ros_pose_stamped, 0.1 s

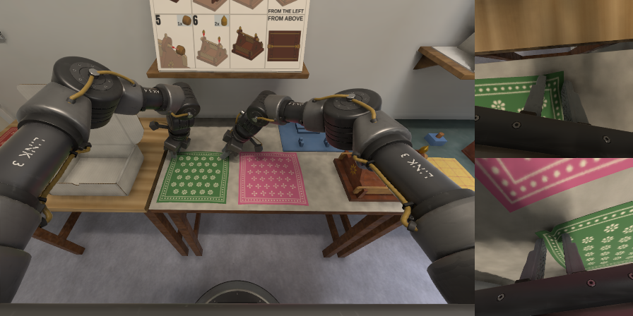R 639 54 16, 8 50 -86, -99 15 0, 24. L 644 252 16, 12 32 -94, 95 -32 1, 24. Base. Head 0 50. Camera 125 0 597, 64 0 -77, 0 -100 0
right_pose: {position: {x: 0.6387, y: 0.0542, z: 0.0164}, orientation: {x: -0.631, y: 0.731, z: 0.168, w: 0.198}}
right_gripper: {position: 0.0243}
left_pose: {position: {x: 0.6438, y: 0.2521, z: 0.0157}, orientation: {x: -0.799, y: -0.575, z: -0.144, w: 0.099}}
left_gripper: {position: 0.0242}
base: {forward: 0.0000, left: 0.0000, turn_left: 0.000}
head: {pan: 0.001, tilt: 0.873}

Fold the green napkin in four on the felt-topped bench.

right_pose: {position: {x: 0.6390, y: 0.0541, z: 0.0123}, orientation: {x: -0.631, y: 0.732, z: 0.168, w: 0.196}}
right_gripper: {position: 0.0236}
left_pose: {position: {x: 0.6435, y: 0.2521, z: 0.0114}, orientation: {x: -0.800, y: -0.575, z: -0.141, w: 0.100}}
left_gripper: {position: 0.0240}
